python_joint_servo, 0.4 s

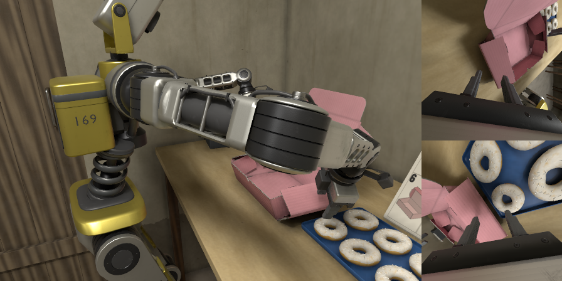R joints 82 80 -102 101 -68 52 -140, 417 -330 84, 18 47 -86, -47 -73 -50, 56. L joints 71 30 -64 67 100 -88 -12, 530 115 154, -14 -53 -84, -67 -57 47, 44. Torso joints 425. Base. Camera -119 -773 477, 43 84 -32, 88 -47 -5
right.servo_j([1.428, 1.390, -1.787, 1.758, -1.182, 0.903, -2.446])
right.gripper.move(0.056)
left.servo_j([1.234, 0.527, -1.115, 1.162, 1.743, -1.529, -0.214])
left.gripper.move(0.044)
torso.move(0.425)
base.move(0.000, 0.000, 0.000)

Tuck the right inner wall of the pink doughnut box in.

right.servo_j([1.331, 1.420, -1.756, 1.700, -0.889, 0.878, -2.858])
right.gripper.move(0.060)
left.servo_j([1.125, 0.559, -1.070, 1.172, 1.821, -1.460, -0.055])
